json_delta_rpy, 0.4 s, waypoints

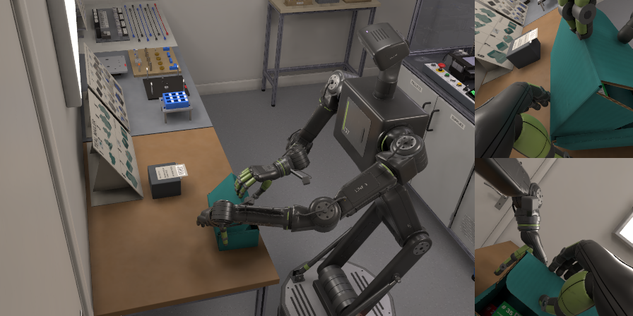R 476 19 165, 63 11 -77, 76 13 64, 39, tips 15 20 125, 21 73 125, 4 74 125, -12 74 122, -27 76 110. L 586 62 67, -13 -4 -99, -24 97 -1, 92, tips 15 6 124, 20 -101 125, 4 -100 125, -13 -101 122, -28 -101 104. Base. Camera 908 1225 1278, -25 -76 -60, -96 28 4

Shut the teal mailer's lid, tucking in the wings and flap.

{"right": {"position": {"x": 6.9, "y": -1.8, "z": -28.7}, "rotation": {"roll": -0.2, "pitch": 0.3, "yaw": -0.2}, "grip": 0.39, "thumb": {"thumb_x": -0.1, "thumb_y": 0.6, "thumb_z": 0.0}, "index": {"index_x": 0.0, "index_y": -0.3, "index_z": -0.1}, "middle": {"middle_x": 0.0, "middle_y": -0.1, "middle_z": 0.3}, "ring": {"ring_x": 0.0, "ring_y": 0.3, "ring_z": 0.0}, "little": {"little_x": 0.0, "little_y": 0.3, "little_z": 0.0}}, "left": {"position": {"x": -1.0, "y": -0.1, "z": 0.1}, "rotation": {"roll": -0.1, "pitch": 0.0, "yaw": -0.1}, "grip": 0.95, "thumb": {"thumb_x": 0.1, "thumb_y": 0.0, "thumb_z": 0.0}, "index": {"index_x": 2.0, "index_y": 1.3, "index_z": 0.2}, "middle": {"middle_x": 0.0, "middle_y": -0.2, "middle_z": 0.0}, "ring": {"ring_x": 0.0, "ring_y": -0.2, "ring_z": 0.0}, "little": {"little_x": 0.0, "little_y": -0.1, "little_z": 0.1}}, "base": {"forward": 0.1, "left": -0.1, "turn_left": 0.0}}
